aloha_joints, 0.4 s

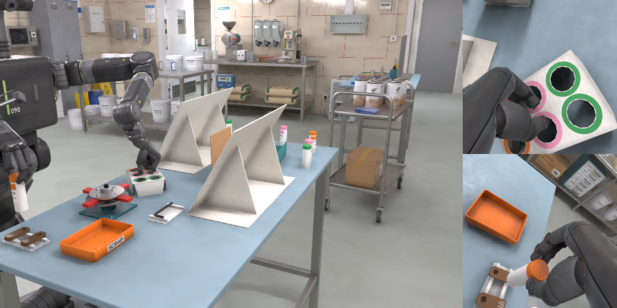R joints 50 78 -38 134 -120 85 -120, 387 -328 1042, -1 0 -100, 98 -18 -1, 23, tips 15 27 124, 23 64 126, 6 66 125, -10 43 56, -22 42 51. L joints 98 25 -116 101 77 -77 126, 446 103 898, -23 -24 -94, -63 -71 33, 0, tips 15 -41 124, 17 -53 124, 6 -44 67, -10 -41 59, -21 -39 54. Torso joints 329. Base. Camera 1208 -985 1380, -36 88 -30, 93 37 -1
[1.711, 0.444, -2.020, 1.766, 1.348, -1.349, 2.207, 0.00, 0.015, -0.041, 0.124, 0.017, -0.053, 0.124, 0.006, -0.044, 0.067, -0.010, -0.041, 0.059, -0.021, -0.039, 0.054, 0.868, 1.369, -0.670, 2.331, -2.096, 1.480, -2.099, 0.24, 0.015, 0.027, 0.124, 0.023, 0.064, 0.126, 0.006, 0.066, 0.125, -0.010, 0.043, 0.056, -0.022, 0.042, 0.051, 0.329, 0.000, 0.000, 0.000]

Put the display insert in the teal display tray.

[1.721, 0.451, -2.013, 1.773, 1.357, -1.357, 2.202, 0.00, 0.016, -0.051, 0.120, 0.017, -0.046, 0.122, 0.006, -0.044, 0.063, -0.010, -0.042, 0.056, -0.021, -0.040, 0.052, 0.868, 1.369, -0.670, 2.331, -2.096, 1.480, -2.099, 0.08, 0.016, 0.043, 0.120, 0.022, 0.057, 0.124, 0.006, 0.057, 0.122, -0.010, 0.042, 0.056, -0.022, 0.042, 0.051, 0.329, 0.000, 0.000, 0.000]
